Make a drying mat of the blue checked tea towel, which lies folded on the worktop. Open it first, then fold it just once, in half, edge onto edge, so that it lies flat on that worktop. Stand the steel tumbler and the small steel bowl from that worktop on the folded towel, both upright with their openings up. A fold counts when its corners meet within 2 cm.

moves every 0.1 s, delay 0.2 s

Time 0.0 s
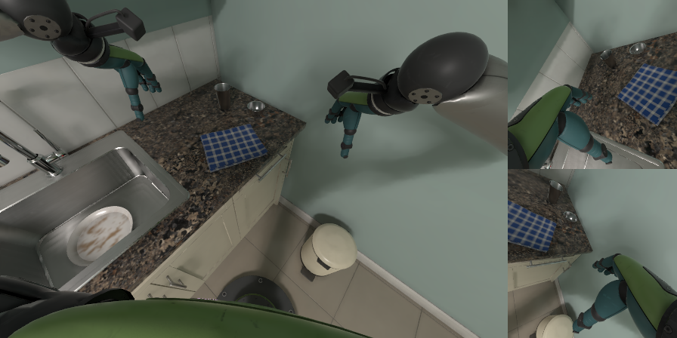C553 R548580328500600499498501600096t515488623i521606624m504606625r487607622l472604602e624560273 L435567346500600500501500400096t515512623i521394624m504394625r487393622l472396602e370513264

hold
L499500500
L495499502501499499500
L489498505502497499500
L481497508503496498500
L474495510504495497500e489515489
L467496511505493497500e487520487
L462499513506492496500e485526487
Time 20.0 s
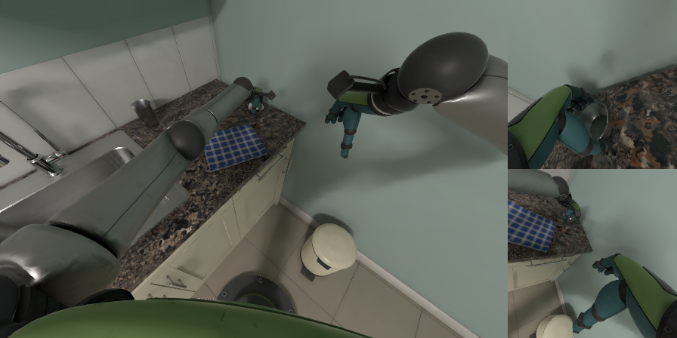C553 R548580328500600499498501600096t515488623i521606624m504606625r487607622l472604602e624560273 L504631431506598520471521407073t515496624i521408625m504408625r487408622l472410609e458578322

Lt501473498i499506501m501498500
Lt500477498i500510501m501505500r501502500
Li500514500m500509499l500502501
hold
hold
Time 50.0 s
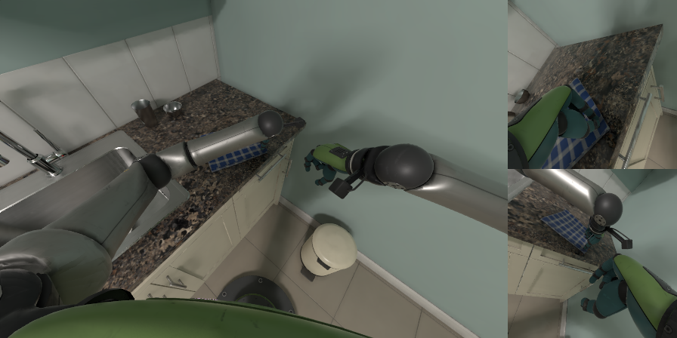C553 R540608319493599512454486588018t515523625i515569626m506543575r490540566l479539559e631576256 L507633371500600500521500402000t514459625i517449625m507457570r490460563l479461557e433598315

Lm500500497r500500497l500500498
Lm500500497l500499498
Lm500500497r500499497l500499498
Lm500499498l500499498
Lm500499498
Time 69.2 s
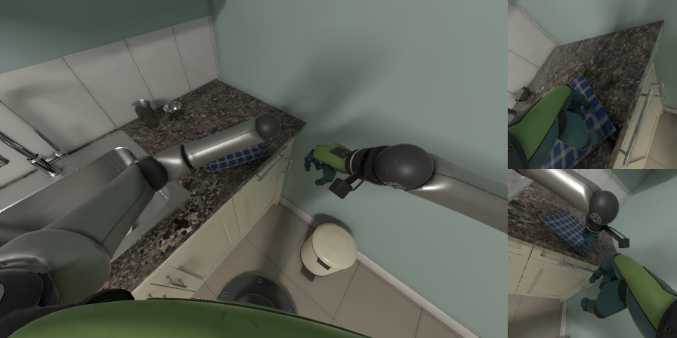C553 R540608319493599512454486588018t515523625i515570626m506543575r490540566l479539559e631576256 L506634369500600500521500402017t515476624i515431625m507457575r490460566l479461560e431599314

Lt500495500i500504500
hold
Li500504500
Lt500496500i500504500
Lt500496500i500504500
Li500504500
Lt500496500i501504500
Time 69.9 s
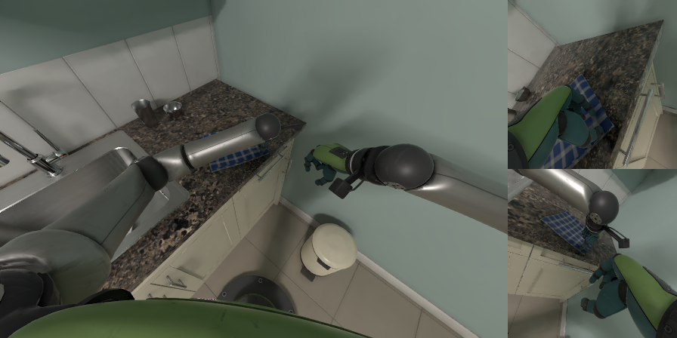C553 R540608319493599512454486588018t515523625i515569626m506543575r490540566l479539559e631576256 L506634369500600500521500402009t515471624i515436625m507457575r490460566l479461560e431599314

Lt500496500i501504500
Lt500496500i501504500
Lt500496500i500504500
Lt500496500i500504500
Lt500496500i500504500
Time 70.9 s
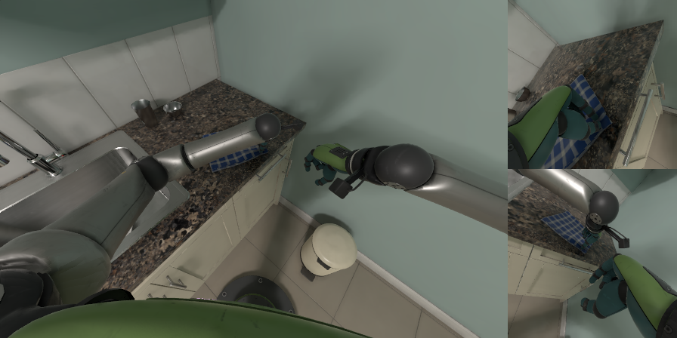C553 R540608319493599512454486588018t515523625i515569626m506543575r490540566l479539559e631576256 L506634369500600500521500402000t515461625i517445626m507457575r490460566l479461560e431599314

Lt501494498i501506498m500500499
Lt501490496i501511496m500500498r500499499l500499499
Lt501485494i502516494m500500497r500500497l501500497
Lm500500497
Lm500500497r500500497l501500497
Lm500500497r500500497l501500497
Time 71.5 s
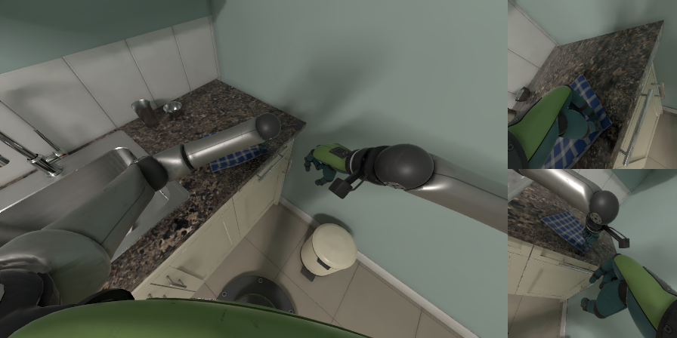C553 R540608319493599512454486588018t515523625i515570626m506543575r490540566l479539559e631576256 L506634369500600500521500402000t515461625i516446626m507457572r490460564l479461558e431599314

Lm500500497r500500497
Lm500500497r500500497l500500498
Lm500500497r500500497l500500498
Lm500500497
Lm500500497r500499498l500499498
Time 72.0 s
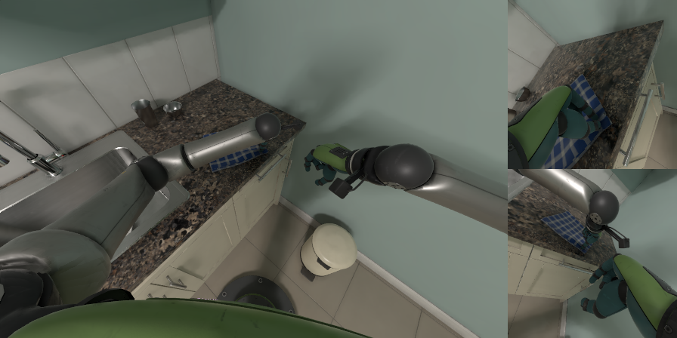C553 R540608319493599512454486588018t515523625i515569626m506543575r490540566l479539559e631576256 L506634369500600500521500402000t515461625i516446626m507457568r491460560l479461554e431599314

Lm500500497
Lm500499498r499499499
Lr499499499l500499499
Lm500499499
Lm500499499r500499499l500499499
Lr500498499
L498496503t502479492i504520492
L496489507t502477491i504522491
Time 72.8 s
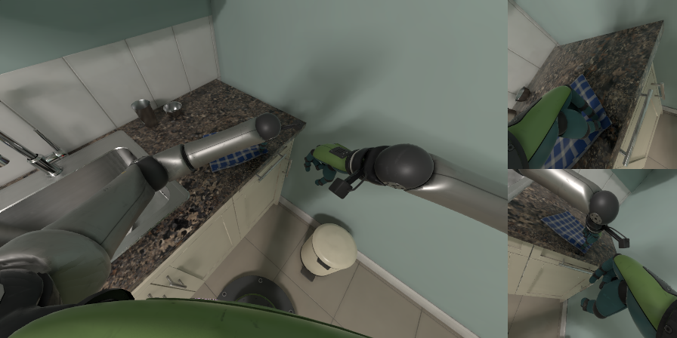C553 R540608319493599512454486588018t515523625i515569626m506543575r490540566l479539559e631576256 L506634369500600500521500402000t515461625i516446626m507455563r490459556l478459551e431599314

L494484510
L493483511
L494486509
hold
Lt502477491
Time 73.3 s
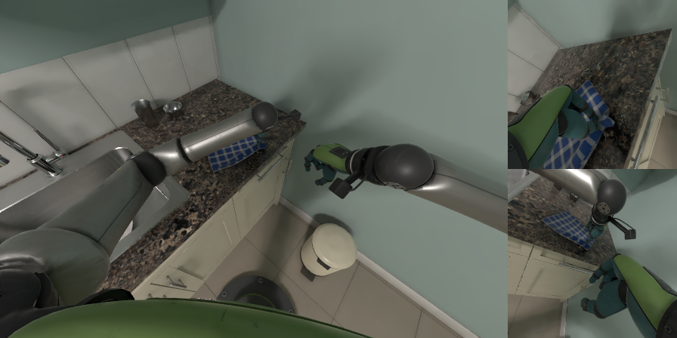C553 R540608319493599512454486588018t515523625i515569626m506543575r490540566l479539559e631576256 L503627373500600500521500402000t515461625i517447626m507455563r490457556l478459551e430596316

hold
hold
L499491503t502481493i503517493e499492504
L498482506t501484495i502514495
L497479507t501487496i501512496
L497481505t500488496i500510496
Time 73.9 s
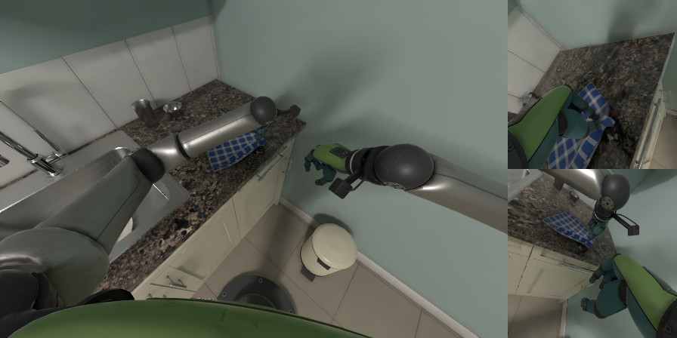C553 R540608319493599512454486588018t515523625i515569626m506543575r490540566l479539559e631576256 L502624375500600501521501402000t515461625i518447626m507455563r490457556l478459551e430594316

L498488503t501489497i501509497m500500501r500500501l500500501
Lt501490497i501507498m500501502r500501502l500500502
Lm500501503r500501503
Lt501490497m500501504l501501502
Li501506498r500501502l501501502
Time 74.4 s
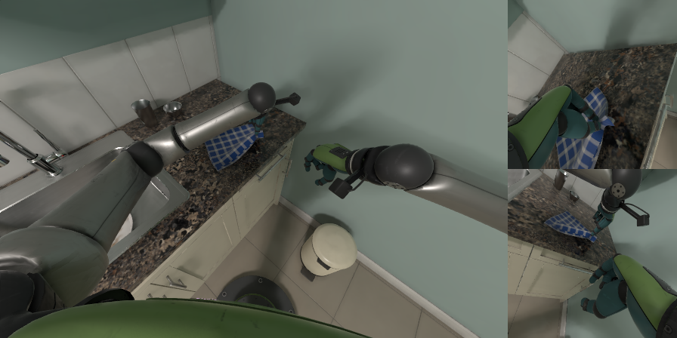C553 R540608319493599512454486588018t515523625i515569626m506543575r490540566l479539559e631576256 L501617377500600500521500402000t515462626i516448626m507456564r490458557l478459552e430590318

Lm500500503r500501502l501501502
Lt501491497
Lt501491498r500500502l500500502
Lm500500501
Rt502501500i500502500
Rt523512498i500518500m500498509r500499503l500500501 Lm500500501
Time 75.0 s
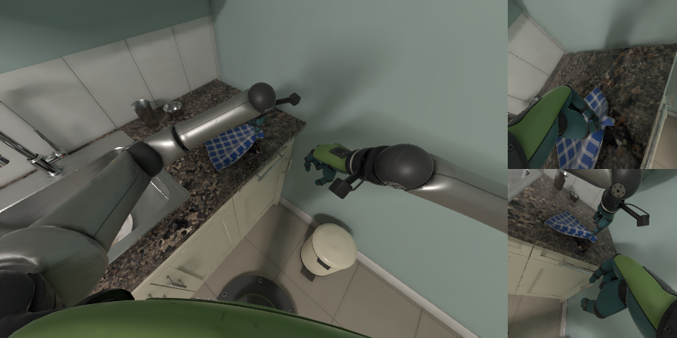C553 R540608319493599512454486588018t515523625i515569626m506543575r490540566l479539559e631576256 L501617377500600500521500402000t515463626i517448626m507456568r490459561l479460555e430590318

Rt545531488i500540494m498522541r499505528l500499512
Rt549550472i506561480m495572548r494541553l494514535
Rt528561458i510553475m498604520r492586541l483553541
Rt498554459m500586491r492594508l479579516
Rt487533474i506513488r498564483l483567493
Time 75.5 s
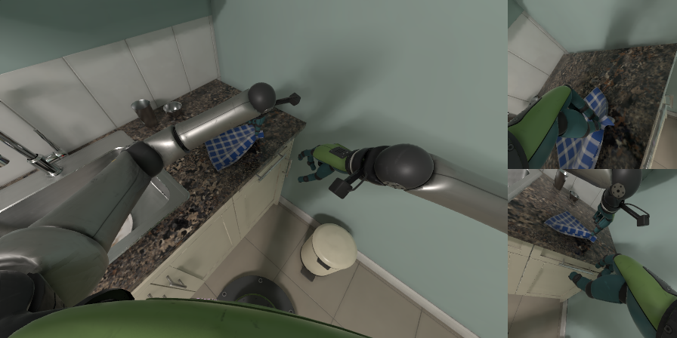C553 R540608319493599512454486588028t566559608i518620616m503584625r486557610l478543584e631576256 L502617377500600500521500402000t514462626i517448626m507456569r490459562l478460556e430590318

Rt490513490i502502497m501510492r501524485l494530487
Rt500496503i496484514m500486509r501501499l500508494
Rt496482511i491452527m500440518r502462516l502490507
Rt485468513i492422525m501405490r505416502l510449511
Rt472457504i496425510m502415457r507410467l517424485
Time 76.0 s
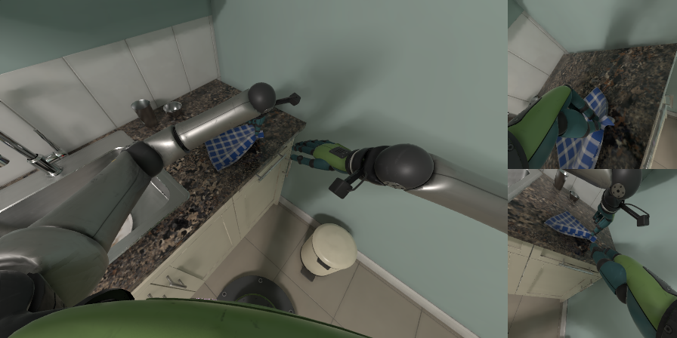C553 R540608319493599512454486588022t560599578i523633608m504639614r483636606l459617591e631576256 L502617377500600500521500402000t514462626i517448626m507456569r490459562l478460556e430590318

Rt470460494m502455451r506442448l516437462
Rt479474494i501481496r503482459l512472459
Rt488487495i500497499
Rt492496497i500502501m500500497r500500495l501500494
R494502502501500501500t495498497l500500498
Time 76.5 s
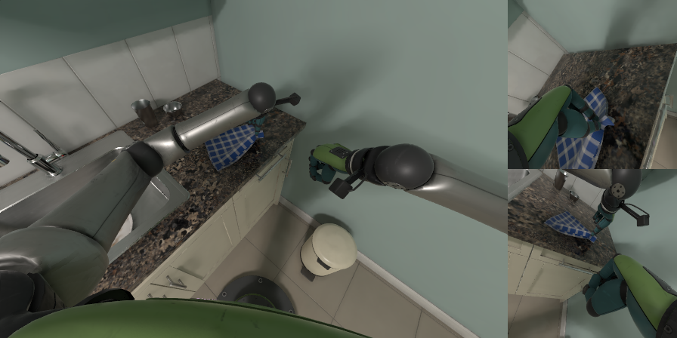C553 R540608319493599512454486588000t529548585i517547624m506544576r490540569l477539563e631576256 L502617377500600500521500402000t514462626i517448626m507456569r490459562l478460556e430590318

R479507508504499502500t497499498
R466513512507499504500e481520524
R458516515509499505500t499500499
R456516516509499505500t500500499
R453517517509499505500
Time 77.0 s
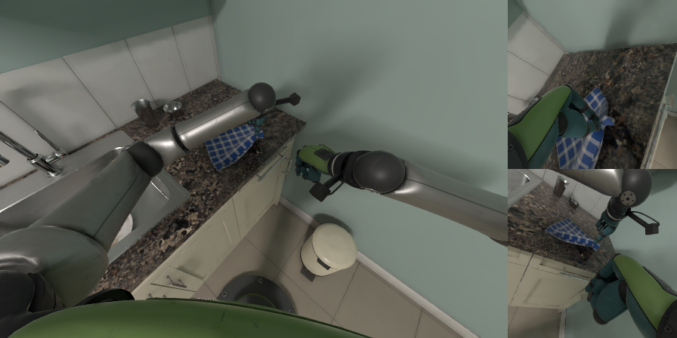C553 R529612323489598519453478586000t521544581i517548625m506544574r490540566l478539560e627581262 L501617377500600500521500402000t514462626i517448626m507456569r490459562l478460556e430590318

R454517516510499505500
R453517516510499506500
R453518517510499506500e463531513
R454518518510499505500
R457516522508499504500
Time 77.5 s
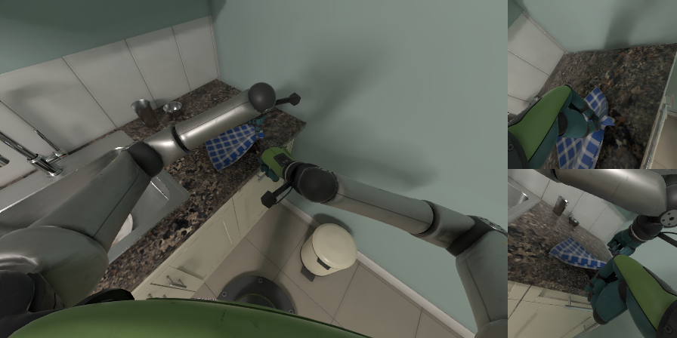C553 R504621333479591535455460579000t521544580i517548625m506544574r490540566l478539560e609599273 L501617377500600500521500402000t514462626i517448626m507456569r490459562l478460556e430590318

R462514530506499503500
R468512535
R475510535502500501500e472501516
R484506528
R493503515
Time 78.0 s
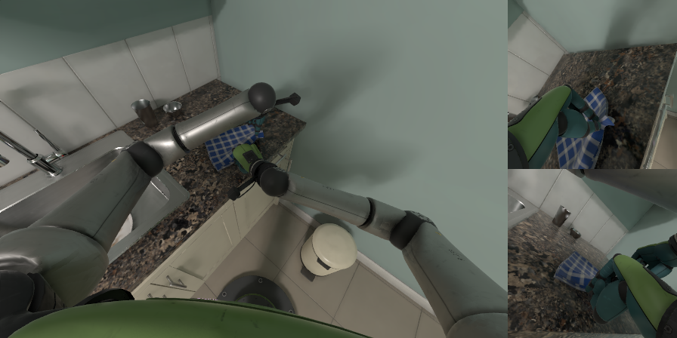C553 R483628348474586544456449574000t521544580i517548625m506544574r490540566l478539560e588610281 L502617377500600500521500402000t514462626i517448626m507456569r490459562l478460556e430590318

hold
hold
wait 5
R500501500
R500508500
R500516500
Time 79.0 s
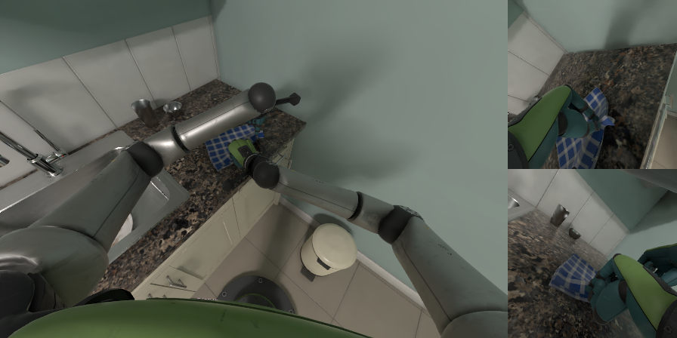C553 R480630354474586545456448573000t521544580i517548625m506544574r490540566l478539560e583609284 L502617377500600500521500402000t514462626i517448626m507456569r490459562l478460556e430590318

R500516500
R500511500
R500506499 Lm500500501
hold
R501501500
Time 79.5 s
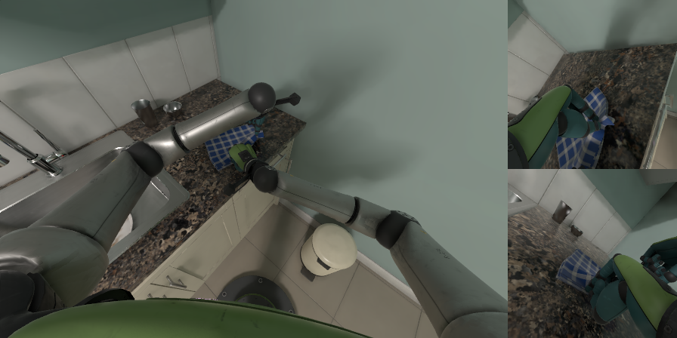C553 R480635354474586545456448573000t521544580i517548625m506544574r490540566l478539560e582612282 L501617377500600500521500402000t514462626i517448626m507456569r490459562l478460556e430590318

hold
Ri500498499
R500502501
R500503501
hold
Ri500496499
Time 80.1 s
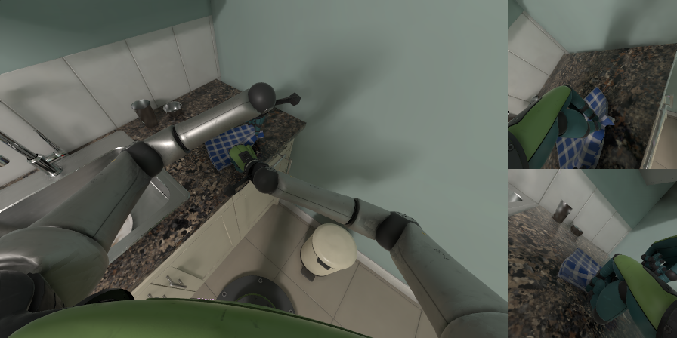C553 R480636354474585545456448573000t521544580i517549625m506544574r490540566l478539560e582612281 L501617377500600500521500402000t514462626i517448626m507456570r490459562l478460556e430590318

Ri500497499
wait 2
R500503500
Ri499500500
L500499501
R501503500499500500500 L501496503
Ri500499500 L501492504
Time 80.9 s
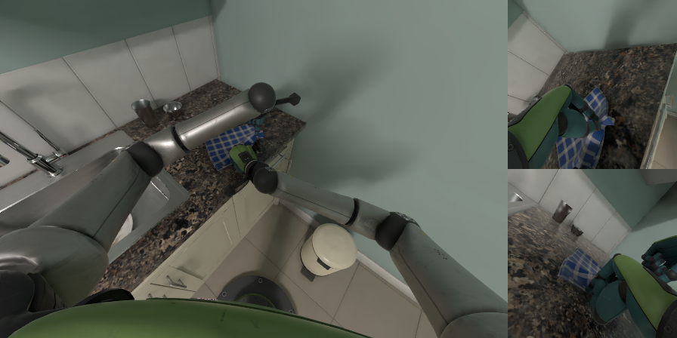C553 R480636354474585545456448573000t521544580i517547624m506544574r490540566l478539560e582613281 L501617377500600500521500402000t514462626i517448626m507456570r490459562l478460556e430590318

L501491505
L501491506
L501491506
L501490506
L501491506
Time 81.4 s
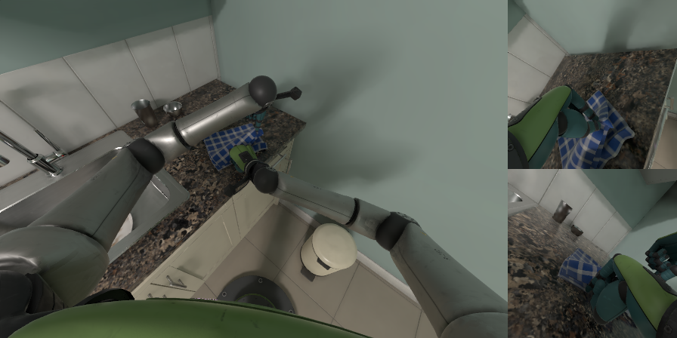C553 R480636354473586544456448573000t521544580i517548625m506544574r490540566l478539560e582613281 L502614379500600500521500402000t514462626i517448626m507456570r490459562l478460556e432588319

L501492505
L501495503
hold
Ri500498499
hold
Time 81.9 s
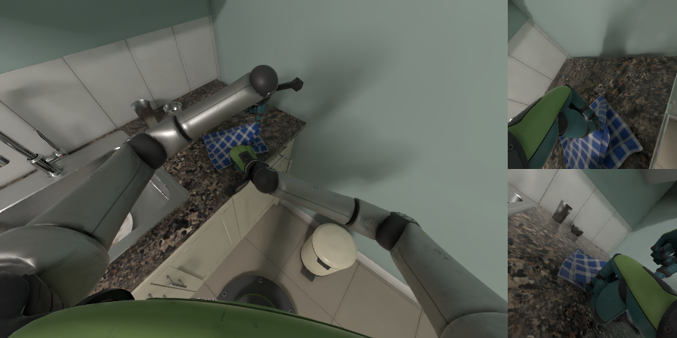C553 R480636354473586544456448573000t521544580i517548625m506544574r490540566l478539560e582613281 L502609381500600500521500402000t514462626i517448626m507456570r490459562l478460556e433585321

R501501500 Lt501490497i501507498r500500501
R503491496i500497499 Lt501484495i502512496m500500499r499500500
R507480491i500496499e511490503 Lt502477491i503519492m500500497r500500498l500500498
R514474484i500498500e519489500 Lt503475490i504521491
R520476479i500501501e524490495 Lm500500497r500499497l501499498
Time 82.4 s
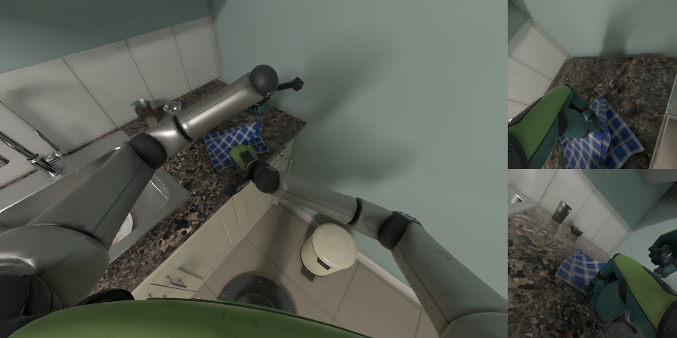C553 R481634352474586544456449574000t521544580i517547624m506544574r490540566l478539560e583612281 L503609381500600500521500402000t514462626i517448626m507456570r490459562l478460556e433585320

R519480479e522492493 L500500500m500500497r500499497l501499498
R515484484e517494494 Lm500500497
R509491491e510496497 Lm500500497r500499497l500500498
Re504498499 Lm500499498l500499498
Lm500499498
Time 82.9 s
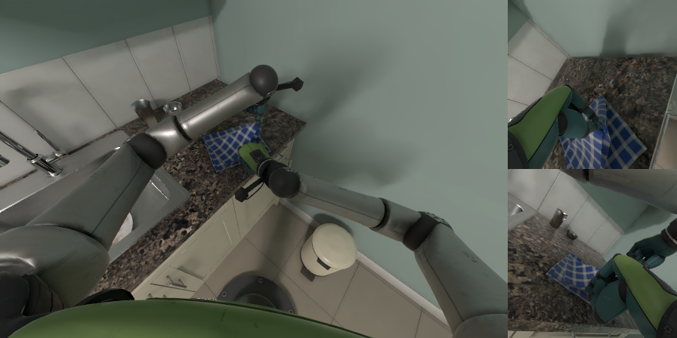C553 R489623343474586544456448574000t521544580i518547624m506544574r490540566l478539560e594607279 L502609381500600500521500402000t513461626i517449626m507456565r490458558l479459553e433585321

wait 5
Rt500500501i499503501
Rt499499516i498516504
Rt497484537i497536504
Rt495456542i498548500l501500500
Rt495450528i499539497
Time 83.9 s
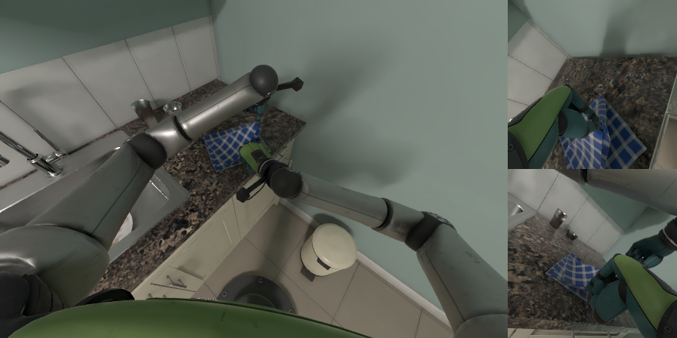C553 R490622343474586544456449574000t521544589i516557627m506544574r490540566l478539560e595607279 L502609381500600500521500402000t513461626i517449626m507455563r490457556l478458551e433585321

R500500499t497459508i501527495
Rt499480498
R500500500t500492498
Ri500502499
R505500501499501499500t500506501i500494501 L497498506500501500500
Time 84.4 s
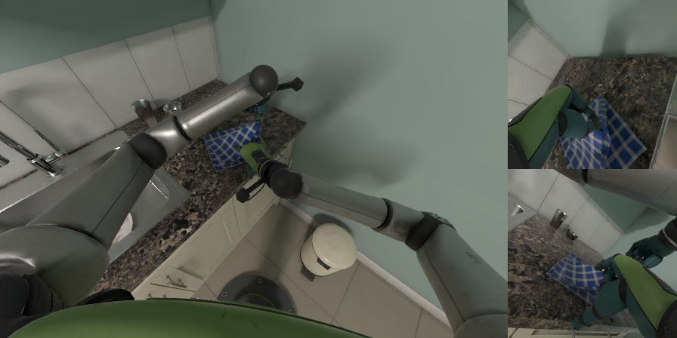C553 R490622342474586544456449574069t515490624i515604624m506544574r490540566l478539560e595607279 L502609381500600500521500402000t513461626i517449626m507455563r490457556l478458551e433585321

R516499503497502498500t500512501i500489501 L490494519500503500500
R525498505495503497500t500512501i500489500 L484491529500504500500
R528498506494503497500t500511500 L483491532500505499500
R528497506493504497500t499511500i499492499e517482501 L483492533500505499500e497486504
R527498507493504497500t499511500i499488500e516481501 L483493534500504500500e499485504
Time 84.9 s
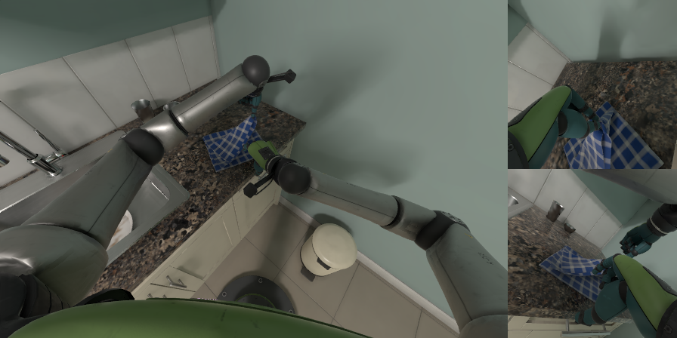C553 R498622344478589540457454578052t515501625i516591626m506544574r490540566l478539560e598604278 L498607390500600500516500401000t513461626i517449626m507455563r490457556l478458551e432583321

R524498509493504496500t500511500i500487500 L483494535500504500500
R520499512492504496500t500510500i500487500 L484497535501505500500
R514500515492504496500t500509500i500490500 L485499534501505500500
R509500517492505496500t500509500i500495500 L486500533501505500500
R505500518492505497500t500498500i500499500 L490499525
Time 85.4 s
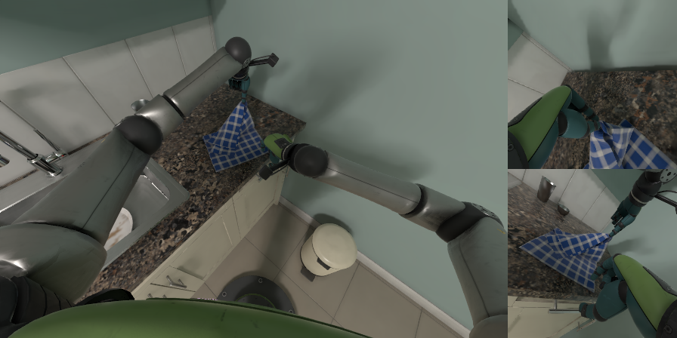C553 R511622348486595529461468586028t515516625i515575625m506544574r490540566l478539560e605595279 L489604409500600500507500400000t513461626i517449626m507455563r490457556l478458551e433576323

R503500519492504497500t501503499i501493499r500500499l500500499 L495500513
R502501520492504497500t500501500i500498500r500500501l501500500 L499500503501501500500
R500501521492505497500t500505499i500497499r501500500 L500500500
R498503521492505497500t501511498i501492498m500500498r500500498l501501498
R496506524492504497500t500501500i499500500m500500501r499500500l500501500 L500500500
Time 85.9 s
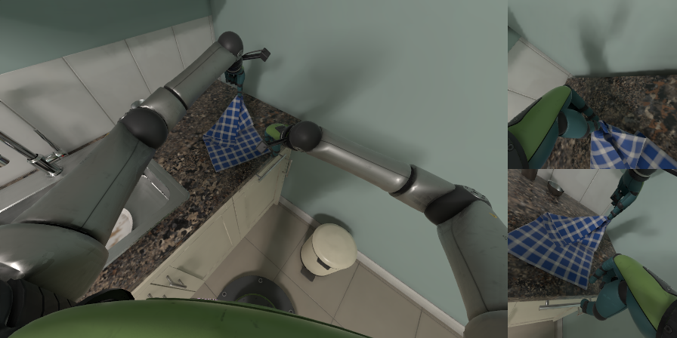C553 R513622358494599515467484593020t515522624i516569625m506544574r490540566l479539559e600590287 L485604418500600500503500400000t513461626i517449626m507455563r490457556l478458551e437572325

R494509525492503497500t500505499i500495499m500500499r499500499l500500499e476491517
R492510524494503497500t500496501i499505501m500500502r500500501l500500501e475492516
R493509519496503498500t500497501
R496506510
hold
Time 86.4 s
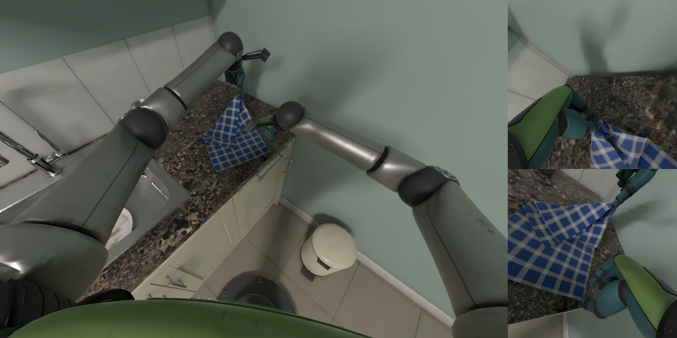C553 R511626370500600501473499596014t515526624i516567624m506544574r490540565l479539559e588586295 L485604418500600500503500400000t513461626i517449626m507455563r490457556l478458551e437572324

R500500500500500500500
hold
hold
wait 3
R503509500
R506517500
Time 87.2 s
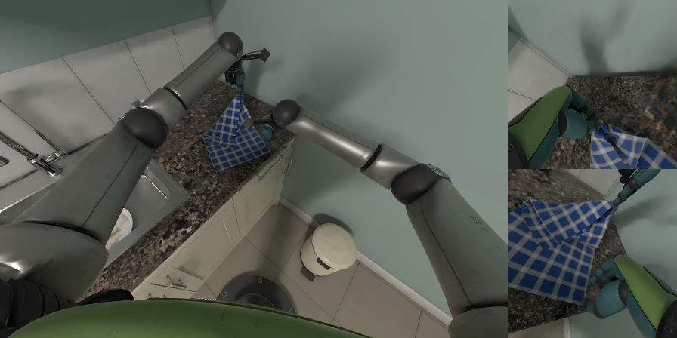C553 R510627372500600500474500597018t515523625i515570625m506544575r490540566l479539559e585586297 L485604418500600500503500400000t513461626i517449626m507455563r490457556l478458551e437572324

R505516500
R502511500
R500509500
R500507500
hold
